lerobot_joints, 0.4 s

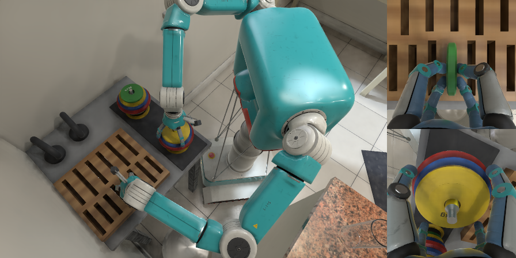R joints 119 10 -110 85 122 -55 64, 388 67 860, 0 0 -100, 95 31 0, 126, tips 0 -70 123, 70 0 123, 0 70 124, -70 0 123. L joints 46 50 -35 89 -109 70 -59, 572 260 821, 34 -37 -87, -11 -93 35, 18, tips 0 16 122, 15 0 123, 0 -16 122, -16 0 122. Torso joints 380. Base. Camera 382 499 1670, -7 -47 -88, -99 11 2
{"right_j1.pos": 118.9, "right_j2.pos": 10.5, "right_j3.pos": -109.5, "right_j4.pos": 84.8, "right_j5.pos": 122.0, "right_j6.pos": -55.3, "right_j7.pos": 64.1, "right_grip.pos": 100, "right_thumb_x.pos": 0.0, "right_thumb_y.pos": -69.8, "right_thumb_z.pos": 123.0, "right_index_x.pos": 70.1, "right_index_y.pos": 0.0, "right_index_z.pos": 123.1, "right_middle_x.pos": 0.0, "right_middle_y.pos": 69.8, "right_middle_z.pos": 123.7, "right_ring_x.pos": -69.9, "right_ring_y.pos": 0.0, "right_ring_z.pos": 122.9, "left_j1.pos": 45.6, "left_j2.pos": 50.2, "left_j3.pos": -35.5, "left_j4.pos": 89.5, "left_j5.pos": -109.2, "left_j6.pos": 70.0, "left_j7.pos": -58.6, "left_grip.pos": 14, "left_thumb_x.pos": 0.0, "left_thumb_y.pos": 15.8, "left_thumb_z.pos": 122.3, "left_index_x.pos": 15.5, "left_index_y.pos": 0.0, "left_index_z.pos": 122.5, "left_middle_x.pos": 0.0, "left_middle_y.pos": -15.6, "left_middle_z.pos": 122.4, "left_ring_x.pos": -16.5, "left_ring_y.pos": 0.0, "left_ring_z.pos": 122.1, "t1.pos": 380.5, "forward.pos": 0.0, "left.pos": 0.0, "turn_left.pos": 0.0}

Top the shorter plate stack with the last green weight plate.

{"right_j1.pos": 121.6, "right_j2.pos": 13.4, "right_j3.pos": -106.2, "right_j4.pos": 85.4, "right_j5.pos": 123.8, "right_j6.pos": -59.6, "right_j7.pos": 63.2, "right_grip.pos": 100, "right_thumb_x.pos": 0.0, "right_thumb_y.pos": -69.7, "right_thumb_z.pos": 123.1, "right_index_x.pos": 69.5, "right_index_y.pos": 0.0, "right_index_z.pos": 122.8, "right_middle_x.pos": 0.0, "right_middle_y.pos": 70.1, "right_middle_z.pos": 123.7, "right_ring_x.pos": -70.1, "right_ring_y.pos": 0.0, "right_ring_z.pos": 122.7, "left_j1.pos": 46.9, "left_j2.pos": 51.3, "left_j3.pos": -34.8, "left_j4.pos": 90.8, "left_j5.pos": -108.0, "left_j6.pos": 71.7, "left_j7.pos": -57.5, "left_grip.pos": 3, "left_thumb_x.pos": 0.0, "left_thumb_y.pos": -7.9, "left_thumb_z.pos": 106.7, "left_index_x.pos": -16.7, "left_index_y.pos": 0.0, "left_index_z.pos": 97.8, "left_middle_x.pos": 0.0, "left_middle_y.pos": 16.7, "left_middle_z.pos": 98.7, "left_ring_x.pos": 14.4, "left_ring_y.pos": 0.0, "left_ring_z.pos": 99.2, "t1.pos": 380.7, "forward.pos": 0.0, "left.pos": 0.0, "turn_left.pos": 0.0}
